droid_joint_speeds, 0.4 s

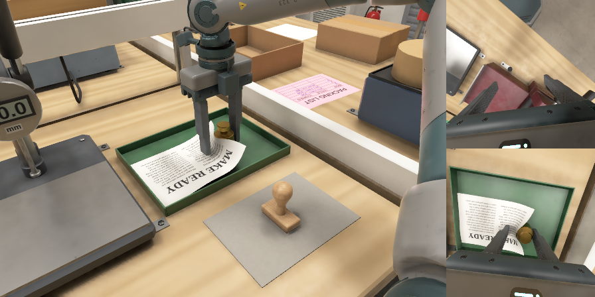R joints 26 122 -38 104 -64 77 38, 329 -681 30, 0 0 -100, -69 -72 0, 63. L joints 124 -19 -122 14 139 -111 33, 678 -79 245, 0 0 -100, 0 100 0, 128. Torso joints 519. Camera 213 -121 409, 16 -81 -57, -98 -17 -3

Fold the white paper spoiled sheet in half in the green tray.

[0.00, 0.00, 0.00, -0.01, 0.00, 0.00, -0.01, 0.57, 0.00, 0.00, 0.00, 0.00, 0.00, 0.00, 0.00, 0.00, 0.000]
